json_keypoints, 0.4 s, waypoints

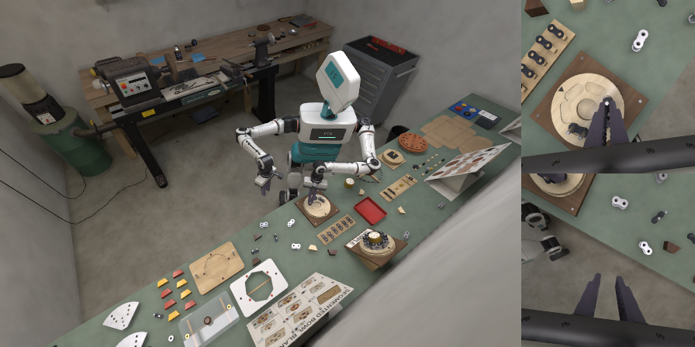R 469 -368 1030, 0 0 -100, 82 -58 0, 30. L 462 -94 921, 24 -5 -97, -18 -98 1, 7. Base. Camera 1167 -365 2095, -61 -3 -79, -3 100 -1
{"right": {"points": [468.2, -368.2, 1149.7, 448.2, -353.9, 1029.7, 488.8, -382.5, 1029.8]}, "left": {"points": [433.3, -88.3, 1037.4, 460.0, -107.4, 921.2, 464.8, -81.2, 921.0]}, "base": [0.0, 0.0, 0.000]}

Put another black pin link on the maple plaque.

{"right": {"points": [468.2, -368.2, 1149.5, 448.1, -353.9, 1029.5, 488.8, -382.6, 1029.6]}, "left": {"points": [435.4, -89.3, 1030.3, 462.4, -106.8, 914.1, 466.9, -82.9, 914.1]}, "base": [-0.2, 0.0, 0.000]}
